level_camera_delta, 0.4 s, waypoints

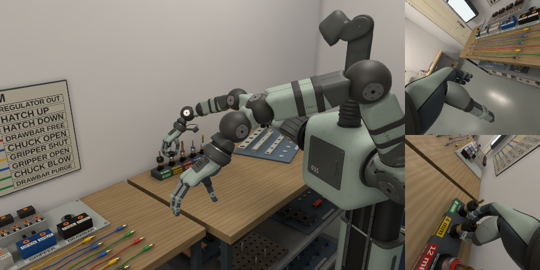R -159 629 1454, 0 100 -1, -88 0 -47, 26, tips 14 20 104, 20 58 105, 5 60 105, -8 34 54. L -28 423 689, 0 100 0, 93 0 37, 81, tips 13 10 103, 18 -89 104, 3 -89 105, -11 -90 102. Base. Camera 1579, -1 35 94, 100 3 0

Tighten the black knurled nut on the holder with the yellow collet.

R499498500500577499484t500521494i498490498m500487496r500500497 L500500500 B500500500
